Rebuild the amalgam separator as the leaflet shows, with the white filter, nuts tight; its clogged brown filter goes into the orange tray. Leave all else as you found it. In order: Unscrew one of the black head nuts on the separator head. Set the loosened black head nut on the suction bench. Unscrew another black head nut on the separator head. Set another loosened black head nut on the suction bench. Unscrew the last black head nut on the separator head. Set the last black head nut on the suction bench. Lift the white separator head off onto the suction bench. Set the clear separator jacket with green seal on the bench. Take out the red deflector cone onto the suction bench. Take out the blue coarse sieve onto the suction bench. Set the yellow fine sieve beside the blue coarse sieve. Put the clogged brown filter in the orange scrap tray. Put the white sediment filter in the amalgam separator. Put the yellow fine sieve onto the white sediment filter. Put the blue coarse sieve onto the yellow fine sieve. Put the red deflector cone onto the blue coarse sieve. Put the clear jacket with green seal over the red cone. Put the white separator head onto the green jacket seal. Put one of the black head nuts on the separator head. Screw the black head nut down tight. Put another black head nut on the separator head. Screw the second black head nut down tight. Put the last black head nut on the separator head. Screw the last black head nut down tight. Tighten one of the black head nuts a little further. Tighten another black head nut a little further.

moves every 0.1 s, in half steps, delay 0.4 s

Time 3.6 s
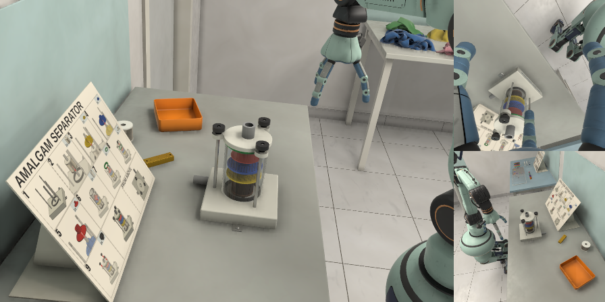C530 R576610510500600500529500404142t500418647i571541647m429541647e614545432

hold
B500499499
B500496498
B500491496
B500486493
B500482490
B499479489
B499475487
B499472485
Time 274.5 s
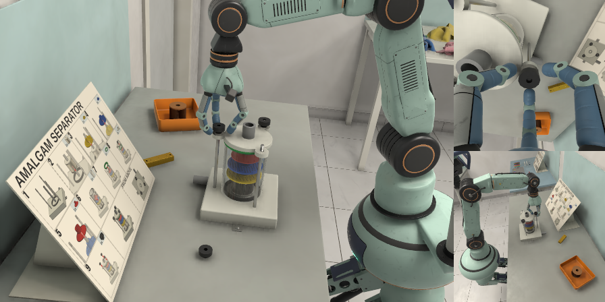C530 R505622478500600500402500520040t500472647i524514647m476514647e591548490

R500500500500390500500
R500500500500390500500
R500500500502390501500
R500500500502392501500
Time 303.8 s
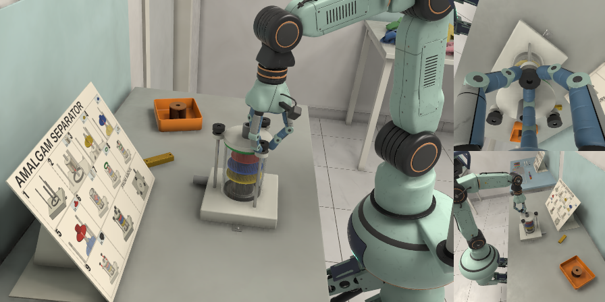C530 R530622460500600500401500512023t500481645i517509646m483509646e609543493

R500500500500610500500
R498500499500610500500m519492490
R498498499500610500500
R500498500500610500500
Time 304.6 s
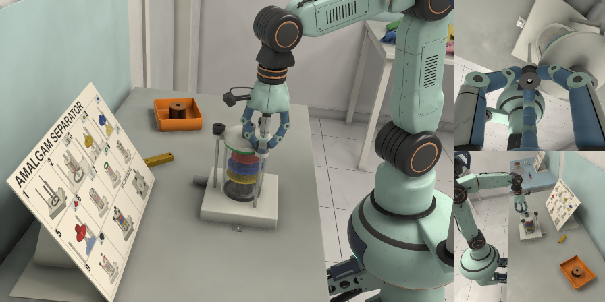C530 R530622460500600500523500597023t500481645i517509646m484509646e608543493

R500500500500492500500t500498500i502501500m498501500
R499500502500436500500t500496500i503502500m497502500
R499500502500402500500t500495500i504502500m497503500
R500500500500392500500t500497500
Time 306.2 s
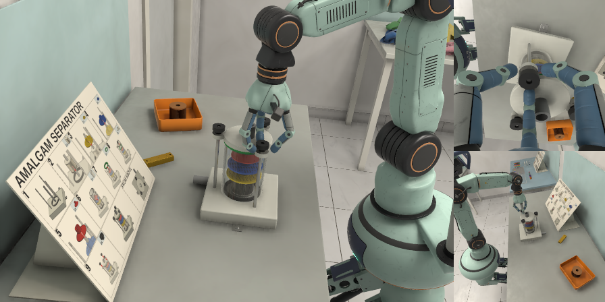C530 R530622460500600500405500531038t500473646i524513646m476514646e609543493

R500500500501390498500
R500500500501392498500
R500500500500390500500
R500500500500390500500
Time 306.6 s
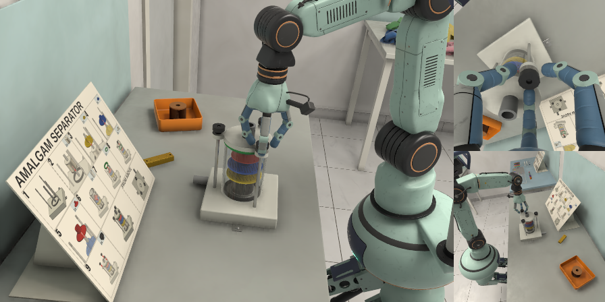C530 R530622460500600500413500450039t500472647i524513646m476514646e609543493

R500500500500392500500
R500500500500390500500
R500500500500390500500
R500500500500392500500
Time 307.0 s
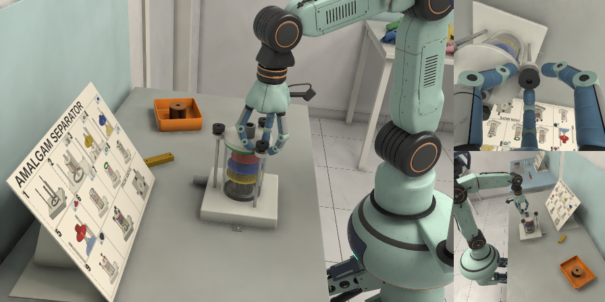C530 R530622460500600500478500403039t500472647i524513646m476514646e609543493

R500500500500392500500
R500500500500390500500
R502500501500390500500
R502500501500392500500
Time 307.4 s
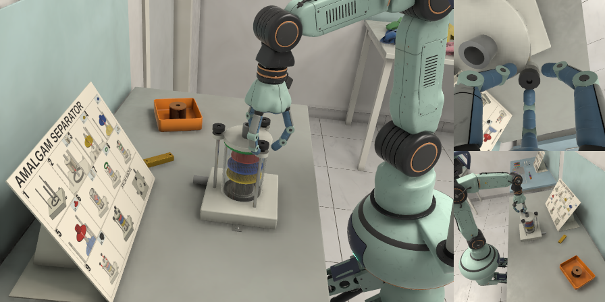C530 R530622460500600500557500418039t500472647i524513646m476514646e609543493

R500500500500412500500t500506500i496498500m504498500
R498500499500456500500
R500500500500486500500t500506500i496498500
Rt500506500i496498500m504498500
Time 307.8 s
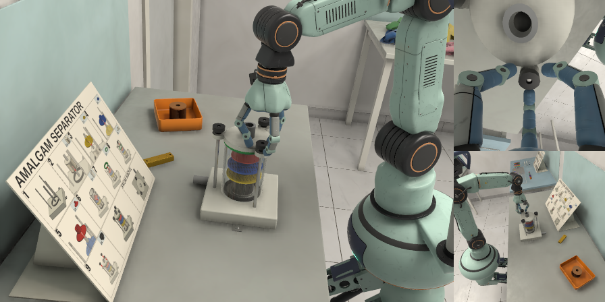C530 R530622460500600500599500488039t500472647i524513646m476514646e609543493

Rt500506500i496498500m504498500
Rt500501499i496498500m504498500
Rt500502499i499500500m500499500
R500502500500522500500t500508496i492495496m507495496
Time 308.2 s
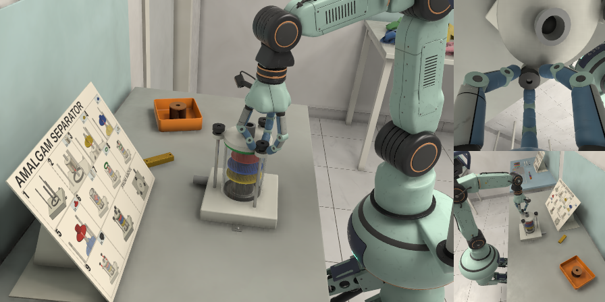C530 R530622460500600500598500519030t500478647i520511646m480512646e608543493

R500502500500566500500t500515494i485491492m515491492
R500500500500598500500t500519491i480488488m520488488
R500500500500608500500
R500500500500610500500
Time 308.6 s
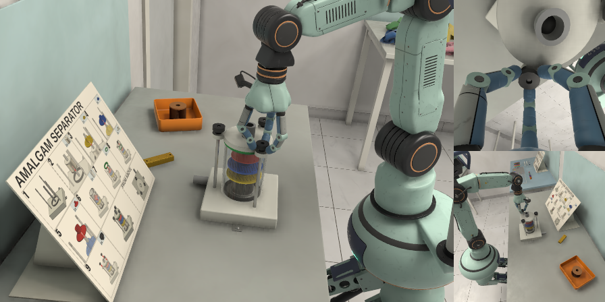C530 R530622460500600500599500516026t500479647i518511647m481511647e608543493

R500498500500610500500t500517492m517487490
R500498500500608500500
R500498500500610500500
R500498500500608500500
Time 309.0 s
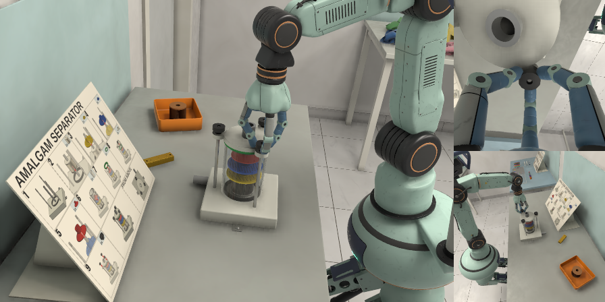C530 R530622460500600500585500447023t500481646i517510646m484511646e608543493

R500498500500608500500
R500498500500608500500
R500498500500610500500
R500500500500610500500
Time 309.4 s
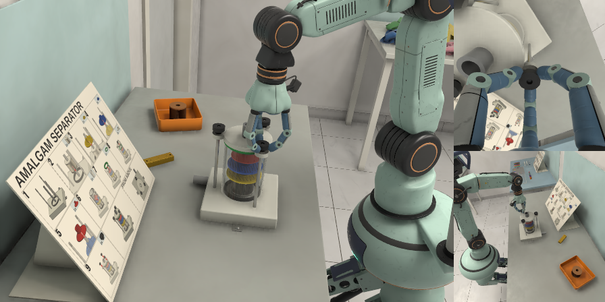C530 R530622460500600500517500401023t500481647i517510646m484511646e609543493

R500498500500608500500m516486490
R500498500500610500500
R500500500500610500500
R500500500500610500500
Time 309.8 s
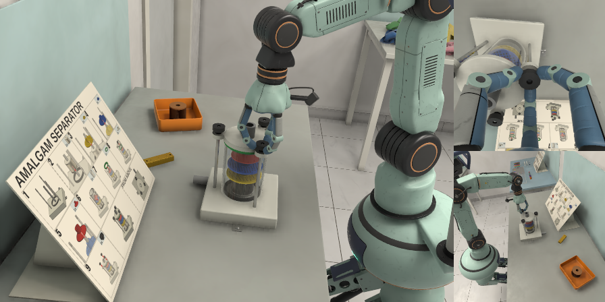C530 R530622460500600500439500421023t500481647i517510646m484511646e609543493

R500498500500612500500
R500498500499612502500
R500500500499610502500
R500500500500610500500
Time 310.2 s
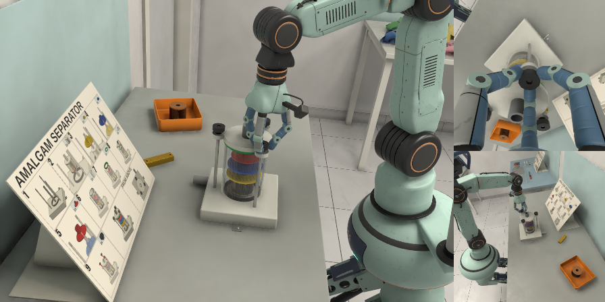C530 R530622460500600500400500492023t500481647i517510646m483511646e608543493

R500498500500608500500
R500498500500608500500
R500500500500610500500
R500500500500610500500
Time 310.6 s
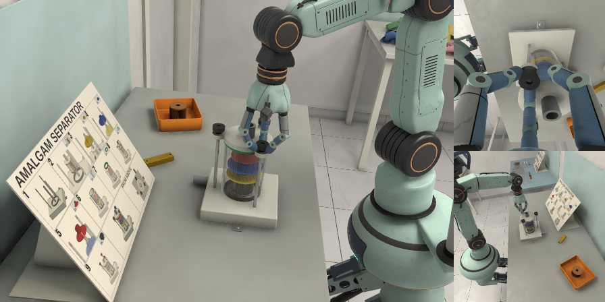C530 R530622460500600500428500569023t500481647i516510646m483510646e609543493

R502500501500610500500
R500500500500608500500i483487489m517486489
R500500500500608500500
R500500500500588500500t500510496i490493495m509492495
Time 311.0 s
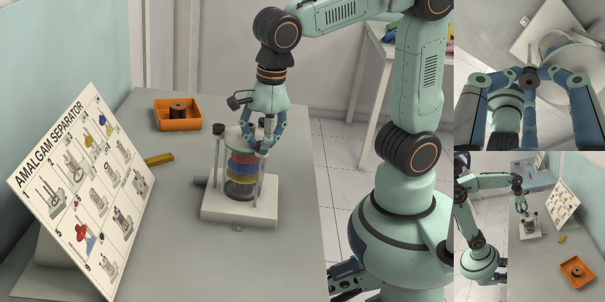C530 R529622460500600500503500600023t500481647i516510646m483510646e608543493

R500500500500544500500t500501500i499500500m501499500
R500500500501492498500t500498500i501501500m498501500
R500500500503436500500t500496500i503502500m497502500
R500500500500402500500t500492499i506503500m494504500
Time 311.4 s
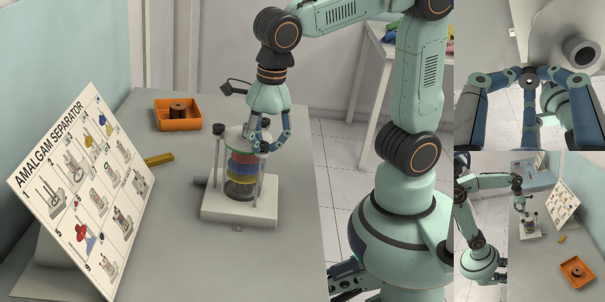C530 R530622460500600499574500567023t500481647i517510646m483510646e609543493

R500500500500392500500t500492499i507503500m494504500
R500500500500390500500t500495499i505502500m496502500
R500500500500390500500t500499500i502501500m499500500
R500500500500392500500
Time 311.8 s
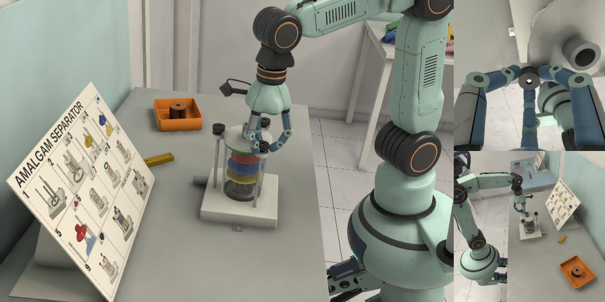C530 R530622460500600500559500581029t500478647i519512646m481512646e608543493

R500500500500392500500
R500500500500392500500
R500500500500392500500
R500500500500390500500
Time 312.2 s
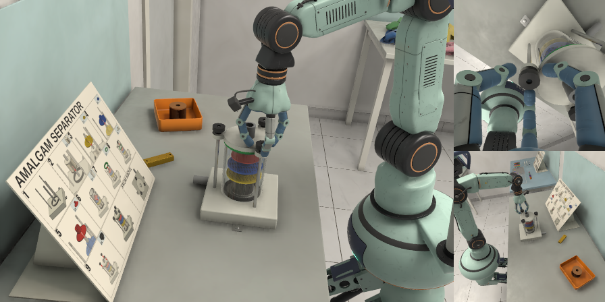C530 R530622460500600500479500598040t500472646i524514646m476514646e609543493

R500500500500390500500
R500500500500392500500
R500500500500392500500
R500500500501392498500
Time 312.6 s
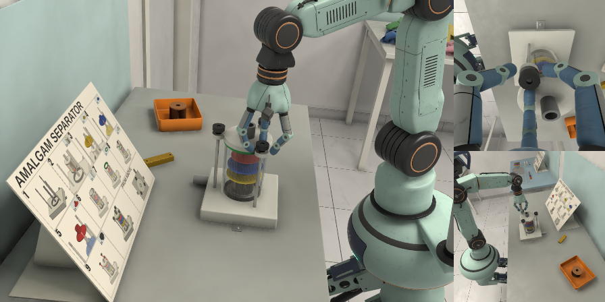C530 R530622460500600500414500551039t500472646i524514646m476514646e609543493

R500500500501390498500
R500500500500390500500
R500500500500390500500
R500500500500390500500
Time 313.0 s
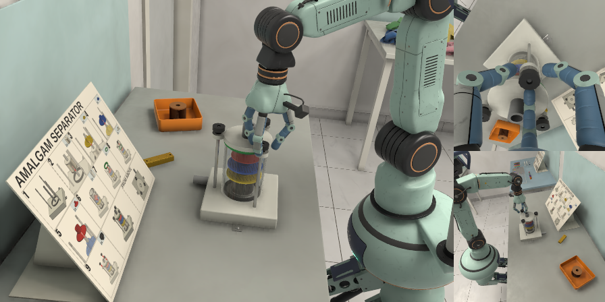C530 R530622460500600500404500471039t500472646i524514646m476514646e609543493

R500500500500390500500
R500500500500390500500
R500500500500390500500
R500500500500392500500
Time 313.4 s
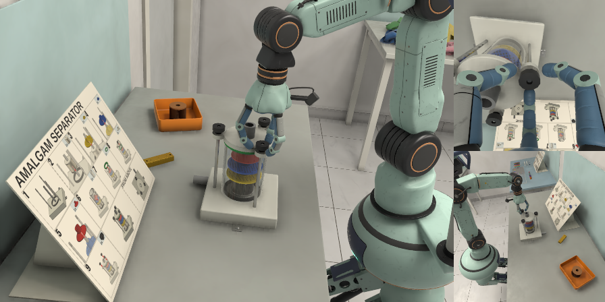C530 R530622460500600500458500409039t500472646i524514646m476514646e609543493

R500500500500392500500
R500500500500390500500
R500500500500390500500
R500500500500392500500
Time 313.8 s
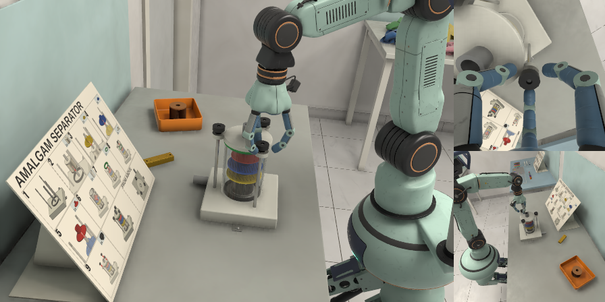C530 R530622460500600500539500408039t500472646i524514646m476514646e609543493

R500500500500390500500
R500500500500412500500t500505500i496498500m503498500
R500500500500454500500
Rt500505500i496498500m503498500
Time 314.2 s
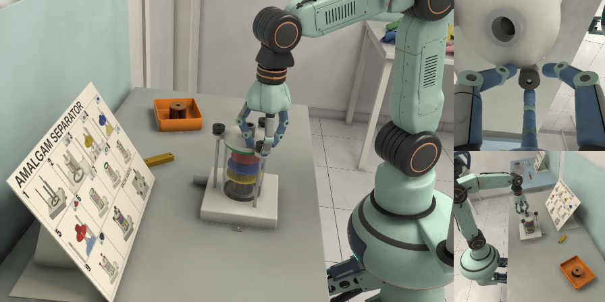C530 R530622460500600500595500467039t500472646i524514646m476514646e608543493

Rt500505500i496497500m503498500
Rt500505500m503498500
Rt500505500i496497500m503498500
Rt500499500i496497500m504498500
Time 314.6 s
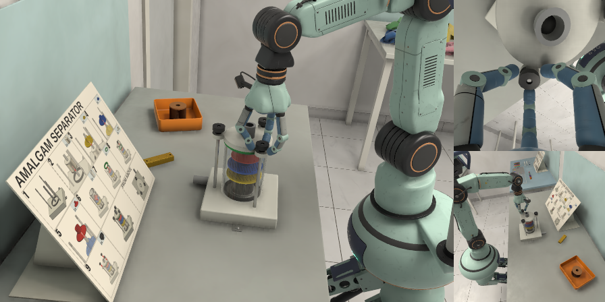C530 R530622460500600500598499518033t500476646i521513646m479512646e608543493

R501500498500520500500i501500500m501499500
R501500498500564500500t500511495i488493494m511494495
R500500500500598500500t500524488i473485482m525485483
R500500500500608500500t500534479i461479467m537478468
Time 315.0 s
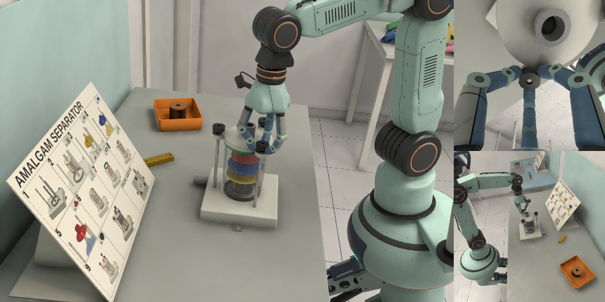C530 R529622460500600500598500518026t500480647i518511647m481511646e608543493

R500500500500610500500t500534477i460478464m538477465
R501498498500610500500i460480465
R501498498500610500500m537476466
R501498498500610500500i460482466m536475466
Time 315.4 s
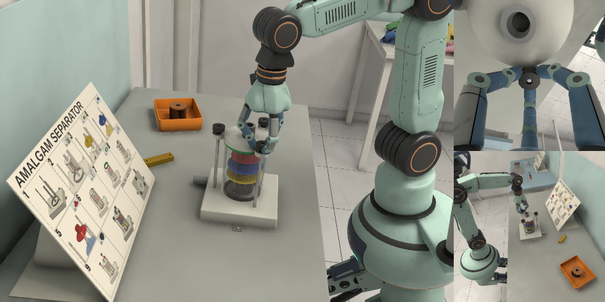C530 R530622460500600500594500465022t500481646i518508646m484511646e608543493

R501498498500602500500
R500498497500588500500
R500498497500576500500
R498498499500574500500i459483466
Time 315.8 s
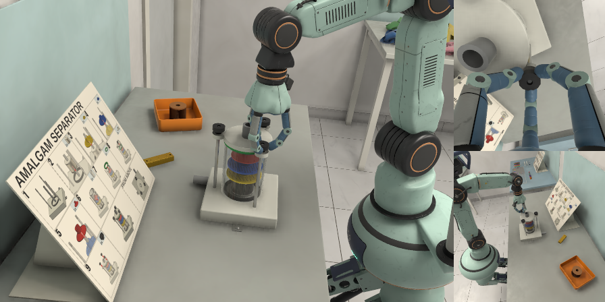C530 R530622460500600500537500407021t500482645i518506645m485512645e609543493

R498498499500574500500
R498498499500572500500
R498498499500572500500
R498498499500574500500
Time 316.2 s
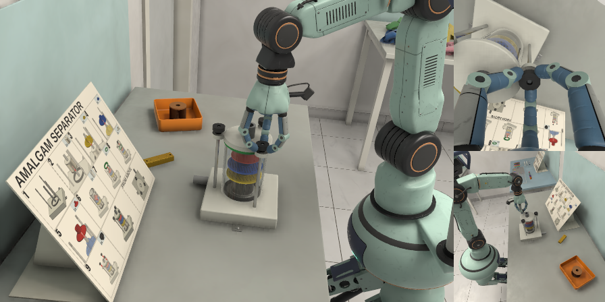C530 R530622460500600500473500404021t500482645i517507645m485511645e609543493

R498498499500572500500
R498498499500572500500i459483466m536474465
R499498502500574500500
R499498502500572500500
